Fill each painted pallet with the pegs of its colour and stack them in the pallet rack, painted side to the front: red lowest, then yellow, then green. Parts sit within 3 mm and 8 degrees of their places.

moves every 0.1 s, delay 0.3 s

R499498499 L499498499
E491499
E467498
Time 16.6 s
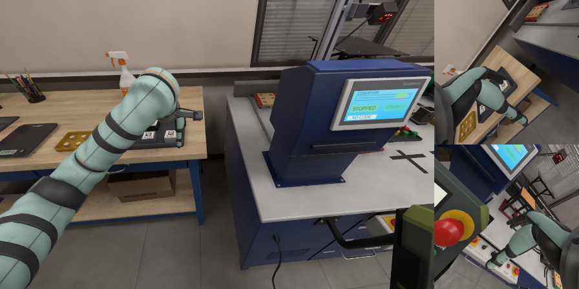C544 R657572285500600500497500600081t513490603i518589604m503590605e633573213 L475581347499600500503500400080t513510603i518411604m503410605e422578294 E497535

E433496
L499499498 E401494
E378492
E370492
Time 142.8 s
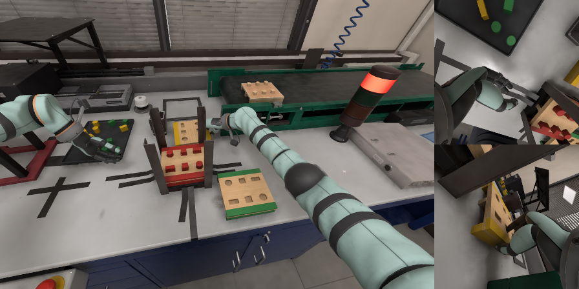C544 R496617389474587542407466514015t513523604i512564605m505536560e557581303 L428601340591540495540408498021t513477604i520444605m506444606e391545267 E488532

hold
hold
Rm500500498
hold
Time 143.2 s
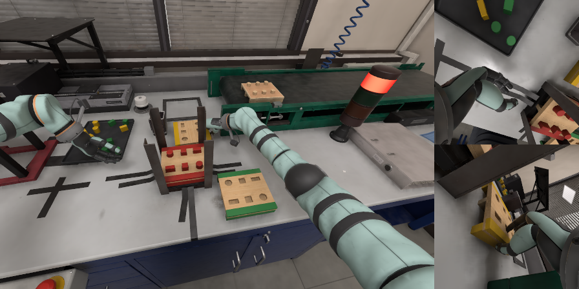C544 R496617389474587542407466515015t513523604i513564605m505537556e558582302 L428601340591540495540408498021t513477604i520444605m506444606e391545267 E488532

hold
Rm500501499
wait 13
R501497498t502514496i502485497
hold
hold
hold
hold
hold
hold
R501497498
R501496498t501513497
hold
hold
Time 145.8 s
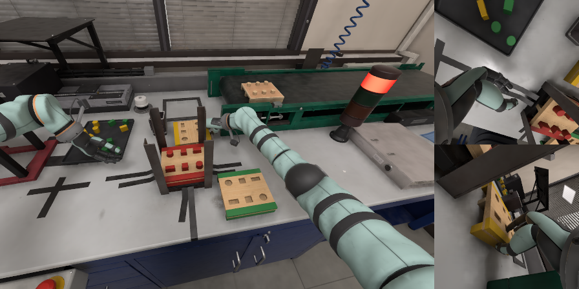C545 R496617389474587542407466515015t513523604i513564605m506538553e558582302 L428601340591540495540408498021t513477604i520444605m506444606e391545267 E488532

R501496497i501487498
hold
R501497498
hold
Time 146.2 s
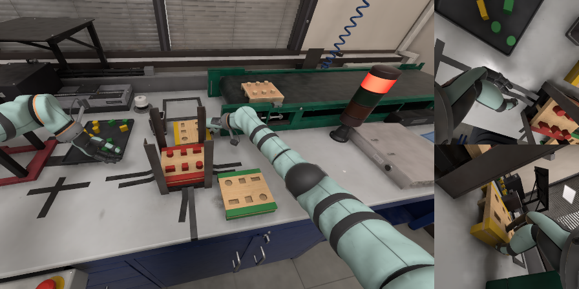C545 R496617389475587542407466515015t513522604i513563605m506538553e558582302 L428601340591540495540408498021t513477604i520444605m506444606e391545267 E488532

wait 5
Rt500511500i504491500
Ri504492501
hold
Ri502491500
Rt501509499
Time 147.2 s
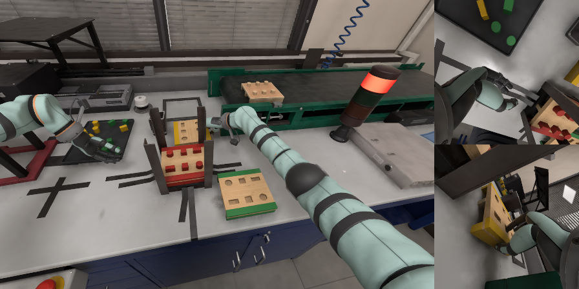C545 R496616389475587542407466515015t513523605i514564606m506538553e558581302 L428601340591540495540408498021t513477604i520444605m506444606e391545267 E488532

hold
Ri501491499
hold
hold
hold
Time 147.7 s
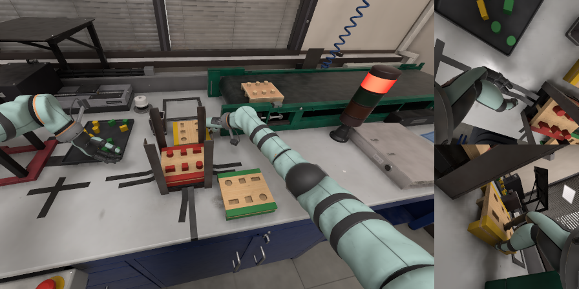C545 R496616389474587542407466515014t513524607i519564608m506538553e558582302 L428601340591540495540408498021t513477604i520444605m506444606e391545267 E488532

Rt500507499i500493499
Rt500502500i500498500
Rt500499500i500501500
Rt500499500
Rt500498500i500502501
Rt500498500i500502501
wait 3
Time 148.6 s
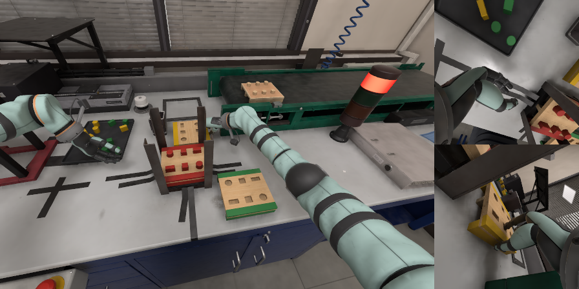C544 R496616389475587542407466515018t513522607i520567608m506538553e558581302 L428601340591540495540408498021t513477604i520444605m506444606e391545267 E488532

R501496498
R501493498i501500500
R501489498501499500500t500500499i499503499m500500502
R500486498502499500500t500498498i496508498m500499505
R500489498505498500500t499494498i495509498m500500505
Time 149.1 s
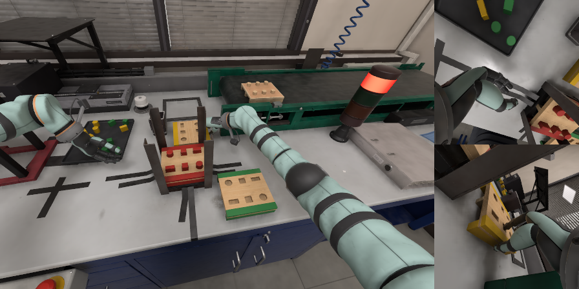C545 R496616389475587542407466515019t513521607i520568609m506538553e558581302 L428601340591540495540408498021t513477604i520444605m506444606e391545267 E488532

R500494498507497500500t499490498i495507498m500500505
R500495498508496500500t500493499m500500504
R500496498508496500500i498500499m500499503
R500496498508496500500t500499500i499498499
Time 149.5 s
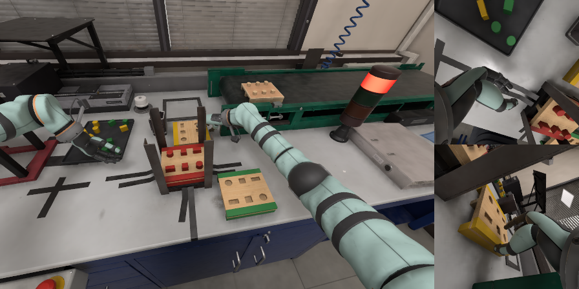C544 R496612389474585546407466510026t513518605i516575607m506537558e560581303 L428601340591540495540408498021t513477604i520444605m506444606e391545267 E488532

R500496498508496500500i499497499m500500501
R499496498508497500500i499497500
R499496499508497500500i500497500
R501497499505498500500i500496500
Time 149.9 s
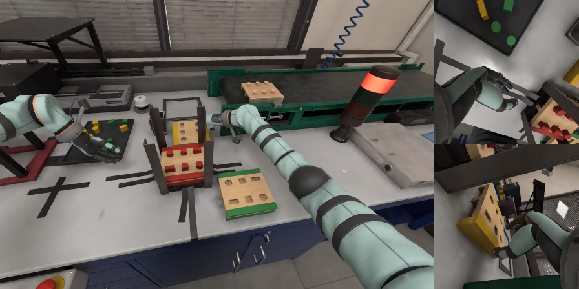C545 R496610390471579554406465500031t513512605i513575605m506536562e560583302 L428601340591540495540408498021t513477604i520444605m506444606e391545267 E488532

Ri500495500
R501497498i500495500
hold
R501499498i500498500
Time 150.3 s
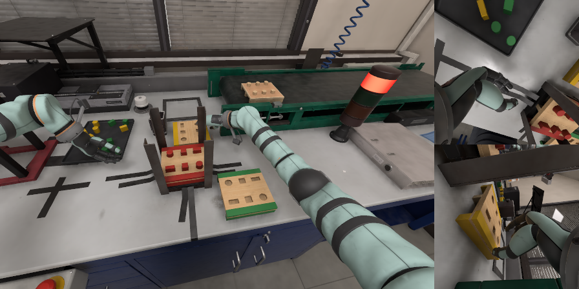C545 R495610390469574560406466494029t513512605i513571605m506537562e561585301 L428601340591540495540408498021t513477604i520444605m506444606e391545267 E488532

R501506498
R501512498
R502514498
R501512497
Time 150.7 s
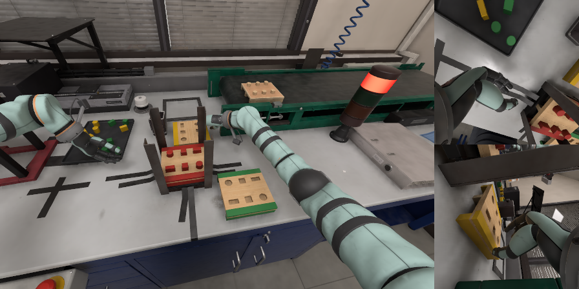C544 R495610390469574560406466494027t513512605i513567605m506537562e561585301 L428601340591540495540408498021t513477604i520444605m506444606e391545267 E488532

R501507497
R501501498
hold
hold
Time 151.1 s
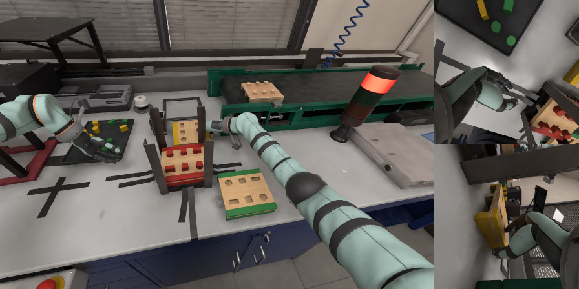C545 R495616390469574560406466494027t513512605i513566605m506537562e559587300 L428601340591540495540408498021t513477604i520444605m506444606e391545267 E488532

R501498498t500502500i500497500
R501499498t500505500i500495500
Ri500495500
Rt500505500i499500500
Rt500504500i500501500
Rt500504500
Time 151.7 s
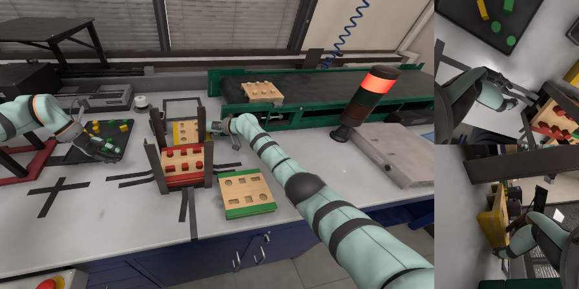C544 R495617390469574560406466494024t513514605i513564605m506537562e559587300 L428601340591540495540408498021t513477604i520444605m506444606e391545267 E488532

Rt500504500
Rt500505500
Rt500500499i500499500
Rt501508498i501491499
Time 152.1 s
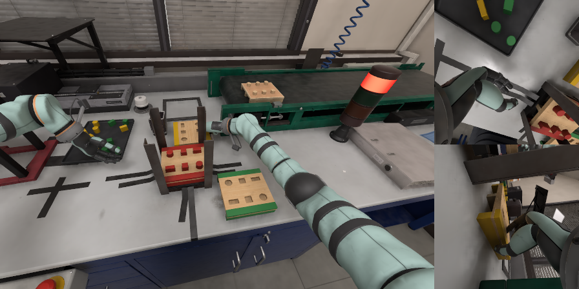C545 R495617390469574560406466494017t513520605i513564605m506537562e558587300 L428601340591540495540408498021t513477604i520444605m506444606e391545267 E488532

Rt501518494i502480495m500500498
Rt502525491i503475492m500500497
Rt502521493i503479494
Rt501513497i502488498m500500497
Rt500511497i501489498
Rt500515496i501486497m500500497
Rt500513496i501487497
Rt500511497i501488498m500500497
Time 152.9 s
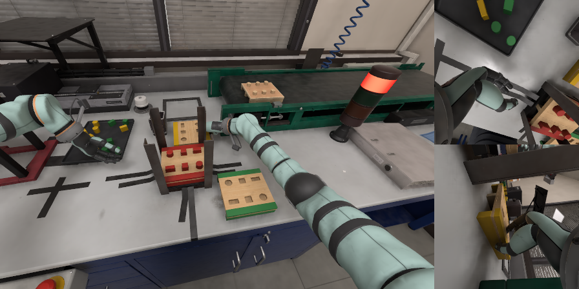C544 R495617390469574560406466494014t514523604i513562605m506537558e558587300 L428601340591540495540408498021t513477604i520444605m506444606e391545267 E488532

hold
Rm500500498
Rt501513496i502486497m500501498
Rt501515495i502485496
R501497498
R501496498
R501494498
R501493498t501515496
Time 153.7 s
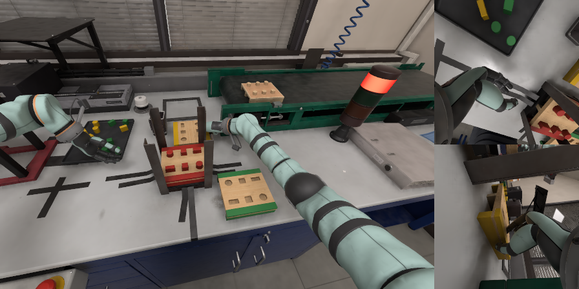C545 R495617390469574560406466494014t513523604i513561605m506538553e558587300 L428601340591540495540408498021t513477604i520444605m506444606e391545267 E488532

R501492498
R501491498t502518494i502481495
R501491498t503522492i503477493
Rt504526490i503474491
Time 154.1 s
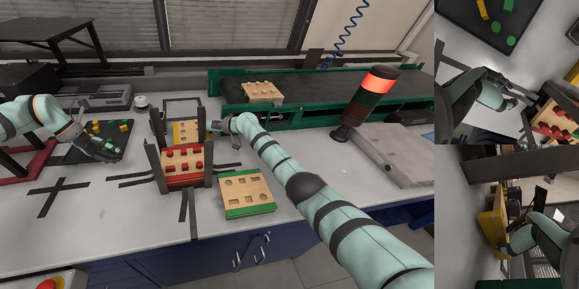C545 R495616390469574560406466494014t512523604i513561605m506538553e559587300 L428601340591540495540408498021t513477604i520444605m506444606e391545267 E488532

R501496498t505529488i503471489
Rt506531486i503468486
Rt506533485i504467485
R501496497
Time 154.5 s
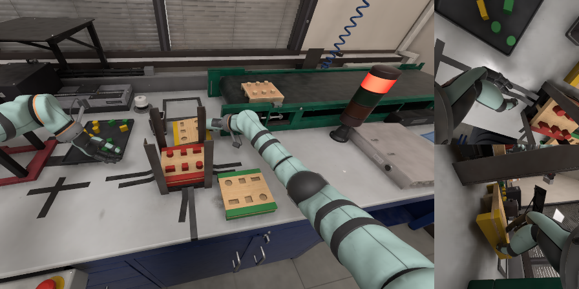C545 R495614390469574560406466494013t511524604i514561605m506538553e560586300 L428601340591540495540408498021t513477604i520444605m506444606e391545267 E488532

R501493497t507532485
R501489498
R501485498
R501484498
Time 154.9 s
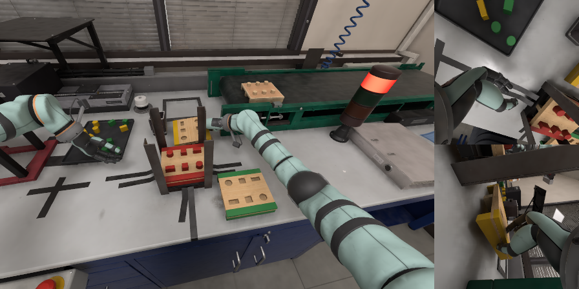C545 R495613390469574560406466494013t511524604i513561605m506538553e560586300 L428601340591540495540408498021t513477604i520444605m506444606e391545266 E488532

R500485498
R500488498
R501492498
hold
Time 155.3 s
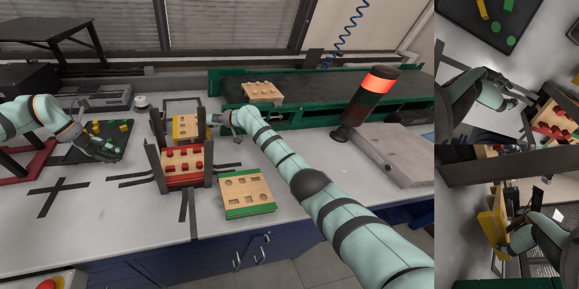C545 R495608390470574560406466494013t512524604i513561605m506538553e561585301 L428601340591540495540408498021t513477604i520444605m506444606e391545266 E488532

hold
R501485498 L494491490
R500471498 L486484480
R499457496 L478476469
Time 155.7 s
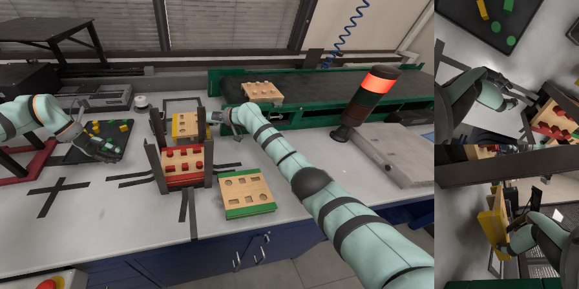C545 R495606390469574560406466494013t512524604i513561605m506538553e562584301 L428601340591540495540408498021t513477604i520444605m506444606e391545267 E488532

R498448495 L472470461
R497441495 L469466457
R497438495 L468466457
R497437495 L469467458
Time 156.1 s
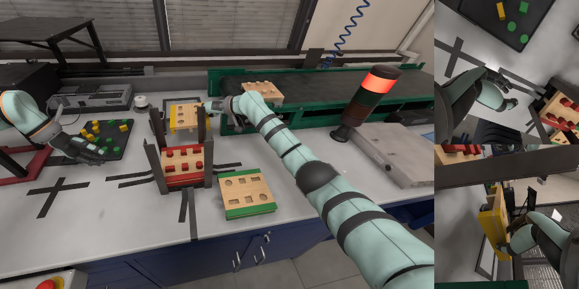C545 R495592389470574560406466494013t513524604i513561605m506538553e564580302 L420594330591540496540409498021t513477604i520444605m506444606e385541258 E488532

R498437495 L471469461499501500500
R497438494 L478475469
R496440493 L485482478
R492447489e492466503 L493490488
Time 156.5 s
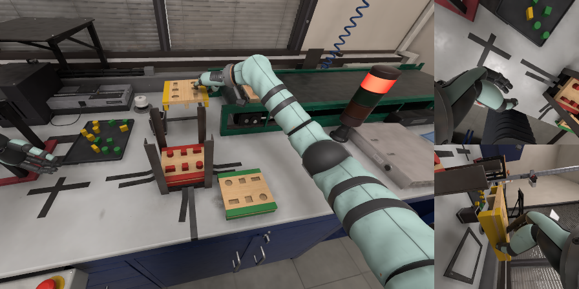C544 R493566388470574560406466494013t513524604i513561605m506538553e565568307 L406580312591541497541409498021t513477604i520444605m506444606e375533239 E488532

R487455482 L499496496
R481466475
R475476468
R470486460500500501500
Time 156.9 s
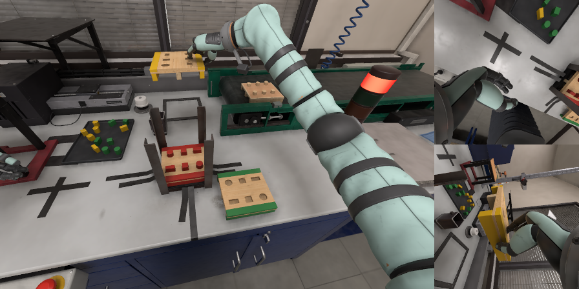C544 R490542384470574560406466494013t513524604i513561605m506538553e562552310 L400574305591540496540409498021t513477604i520444605m506444606e373529230 E488532

R466493454
R465497451500500501500
R467498449
R469498447
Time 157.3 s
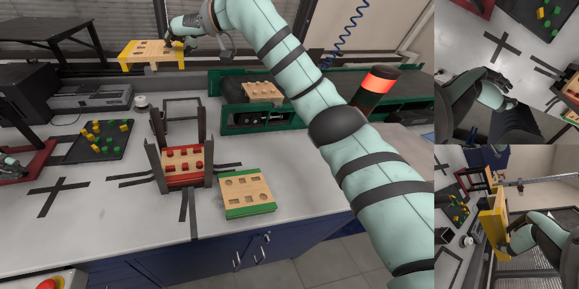C545 R477533369470574560406466495013t513524604i513561605m506538553e561547309 L400574305591540495540408498021t513477604i520444605m506444606e373529230 E488532

R471499446
R475502447
R478506449499500501500
R482516455
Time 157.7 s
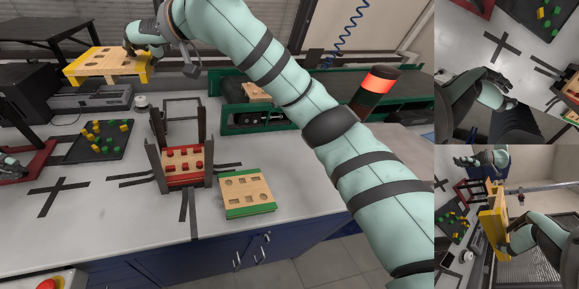C544 R462533347470574560406466495013t513524604i513561605m506538553e557547310 L400574305591540495540408498021t513477604i520444605m506444606e373529230 E488532

R485526461500500500500
R490538468
R493546473
R495552476
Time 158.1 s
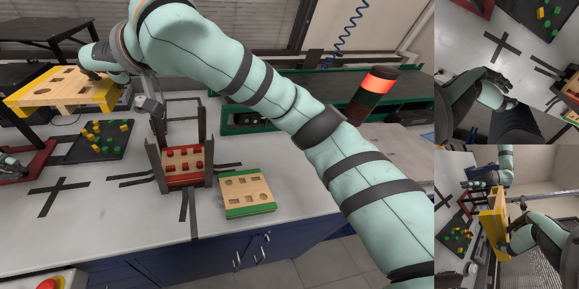C544 R452539327470574560406466496013t513524604i512561605m506538553e551547309 L400574305591540495540408498021t513477604i520444605m506444606e373529230 E488532

R496554477
R496554477499500500500
R496554478
R496553479
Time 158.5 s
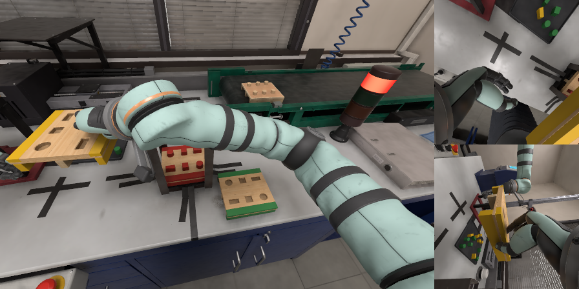C544 R448561315470574561406466496013t513524604i512561605m506538553e549560308 L400574305591540495540408498021t513477604i520444605m506444606e373529230 E488532

R497548480
R498538484
R499526488
R500512493
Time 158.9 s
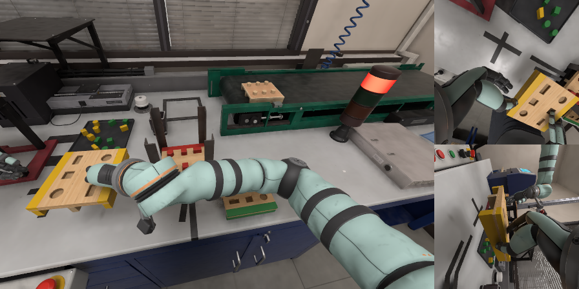C544 R445586306470574560406466496013t513524604i512561605m506538553e548578303 L400574305591540495540409498021t513477604i520444605m506444606e373529230 E488532

hold
hold
hold
hold
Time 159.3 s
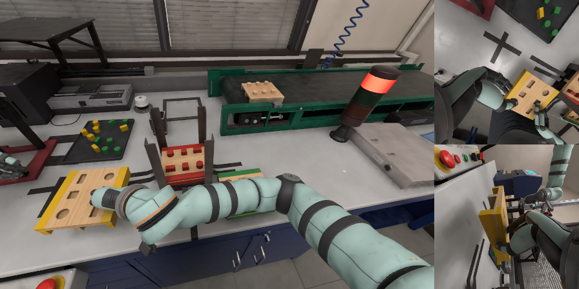C544 R444596302470574560406466496013t513524604i512561605m506538553e547588299 L400574305591540495540408498021t513477604i520444605m506444606e373529230 E488532

hold
R501498500
hold
R502498500
hold
R501498499
B500501500
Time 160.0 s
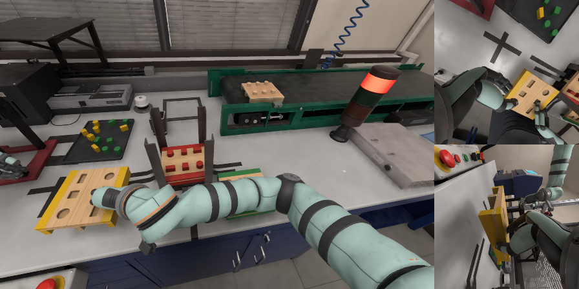C544 R444596302471575560406466496013t513524604i512561605m506538553e548587299 L400574305591540495540408498021t513477604i520444605m506444606e373529230 E488532

B501509500
B503524499
B506538499
B507547500
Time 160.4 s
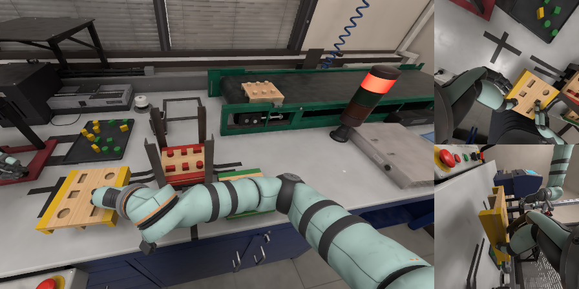C544 R444596302471575560406466496013t513524604i512561605m506538553e547587299 L400574305591540495540409498021t513477604i520444605m506444606e373529230 E488532

B507550500
B506545500
B504534500
B502518500
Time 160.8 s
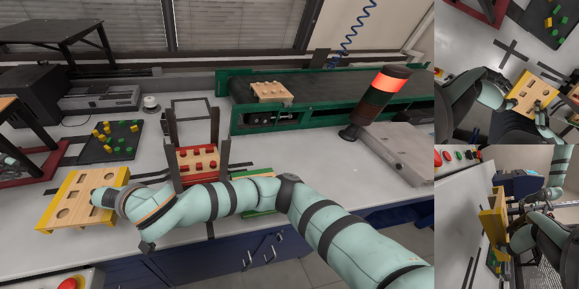C544 R444596302470575560406466496013t513524604i512561605m506538553e546587299 L399574305591541495540409498021t513477604i520444605m506444606e372530230 E488532

hold
hold
hold
Rt504531485i506466485
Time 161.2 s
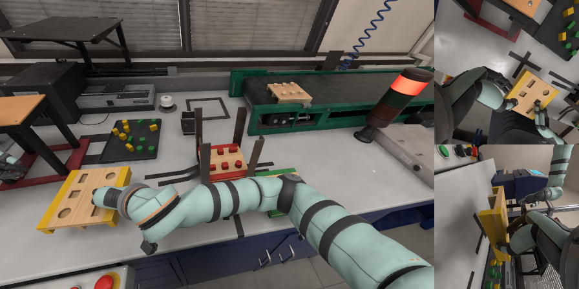C544 R446596302471575560406467496013t513524604i512561605m506538553e551587299 L402574305592540496540408498021t513477604i520444605m506444606e376529231 E489532

hold
hold
hold
hold
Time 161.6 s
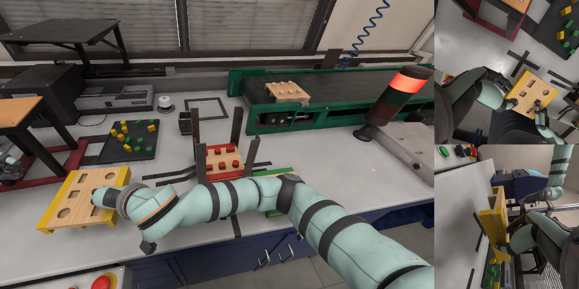C544 R444596302470575560406466496013t513524604i512561605m506538553e547587299 L400574305591541495540409498021t513477604i520444605m506444606e373529230 E488532

hold
R500498501
R498499510
R496501521
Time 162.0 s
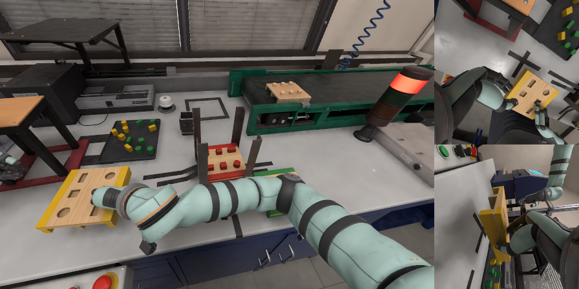C544 R444596302471575560406466496013t513524604i512561605m506538553e548587299 L400574305591540495540409498021t513477604i520444605m506444606e373529230 E488532

R493503534
R491507541501500501500
R493520532t503531486
R497533517
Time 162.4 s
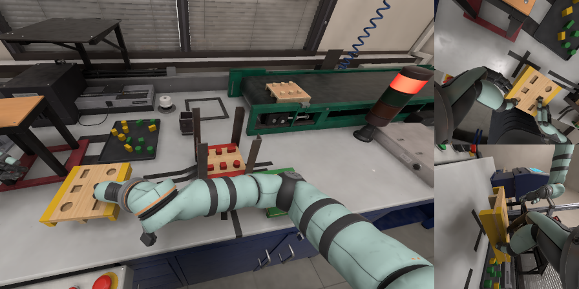C544 R443596308471575560406466496013t513524604i512561605m506538553e548586300 L400574305591540495540408498021t513477604i520444605m506444606e374529231 E488532

R500534505
R501528500
R501521498e500509494
R502514498
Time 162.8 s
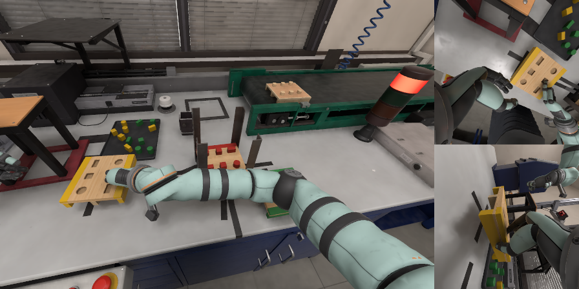C544 R440606321471574560406466496013t513524604i512561605m506538553e548586299 L400574305591540495540408498021t513477604i520444605m506444606e373529230 E488532

R502506499
hold
hold
hold
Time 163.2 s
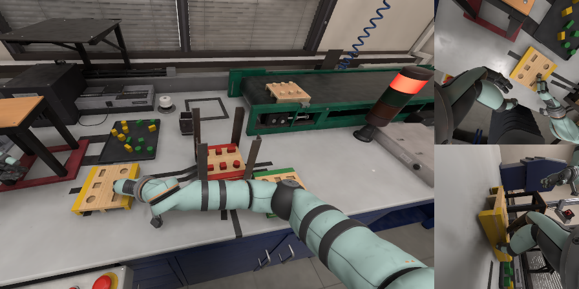C544 R440617322470574560406466496013t512524604i512561605m506538553e548591297 L400574305591540495540408498021t513477604i520444605m506444606e373529230 E488532

hold
hold
R500498499
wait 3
Rt501517495i503482495 L495503489499498507500t500506501i500495500m500494500
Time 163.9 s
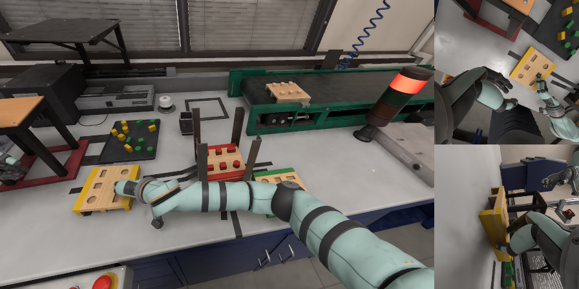C544 R440617322470574560406466496013t513524604i512561605m506538553e548592296 L400574305591540495540408498021t513477604i520444605m506444606e373529231 E488532

R501496499t500499500i500499500 L488508478499497514500
R501490498i500501500 L481512467498495521500
R501482498t500499500i500502500 L476516458497494527500t500502500
R501471499t500499500i500502500 L474519454496493530500
